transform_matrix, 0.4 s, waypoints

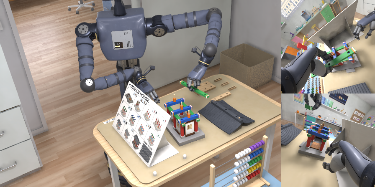R 328 170 118, 26 40 -88, 92 17 34, 31, tips 15 24 124, 24 70 126, 6 70 126, -10 40 66, -21 39 60. L 445 379 263, -1 1 -100, -58 82 1, 13, tips 14 -33 124, 24 -61 125, 7 -62 125, -11 -43 56, -22 -42 51. Base. Camera 1990 133 1263, -84 -3 -55, 3 100 -9
right matrix: -0.284 0.924 0.257 0.328 0.903 0.167 0.396 0.170 0.323 0.345 -0.881 0.118; gripper: 0.031; thumb: 0.015 0.024 0.124; index: 0.024 0.070 0.126; middle: 0.006 0.070 0.126; ring: -0.010 0.040 0.066; little: -0.021 0.039 0.060
left matrix: -0.816 -0.578 -0.009 0.445 -0.578 0.816 0.010 0.379 0.001 0.013 -1.000 0.263; gripper: 0.013; thumb: 0.014 -0.033 0.124; index: 0.024 -0.061 0.125; middle: 0.007 -0.062 0.125; ring: -0.011 -0.043 0.056; little: -0.022 -0.042 0.051
base: 0.000 0.000 0.000

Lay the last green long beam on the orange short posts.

right matrix: -0.284 0.924 0.257 0.328 0.902 0.167 0.397 0.171 0.323 0.345 -0.881 0.119; gripper: 0.032; middle: 0.006 0.070 0.125
left matrix: -0.932 -0.362 -0.004 0.485 -0.362 0.932 0.007 0.313 0.001 0.008 -1.000 0.244; gripper: 0.000; thumb: 0.016 -0.045 0.121; index: 0.023 -0.056 0.123; middle: 0.006 -0.056 0.123; ring: -0.010 -0.043 0.056; little: -0.021 -0.041 0.052
